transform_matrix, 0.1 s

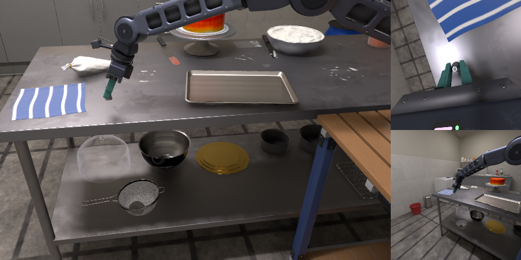R 436 949 902, 4 42 -91, 100 -10 0, 20. Camera -604 842 1411, 83 -14 -54, -16 -99 1
matrix: 0.090 0.995 0.042 0.436 0.903 -0.099 0.417 0.949 0.419 0.001 -0.908 0.902; gripper: 0.020

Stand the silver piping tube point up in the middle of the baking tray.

matrix: 0.094 0.995 0.044 0.437 0.903 -0.104 0.417 0.943 0.419 0.000 -0.908 0.904; gripper: 0.016
